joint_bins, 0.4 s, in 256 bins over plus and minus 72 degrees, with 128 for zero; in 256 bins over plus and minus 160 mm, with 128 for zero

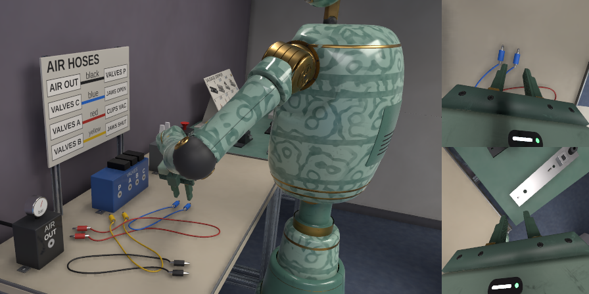R joints -20 66 4 128 71 -94 71, 338 -428 149, 30 -16 -94, -17 -98 11, 34. L joints 18 57 -45 114 84 -75 -15, 342 232 64, 8 -37 -93, -97 -23 1, 34. Torso joints 433. Base. Camera -381 1147 625, 52 -79 -32, -82 -56 6

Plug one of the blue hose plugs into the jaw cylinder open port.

128 128 128 128 128 128 128 79 126 118 124 117 119 132 124 79 128 128 128 128
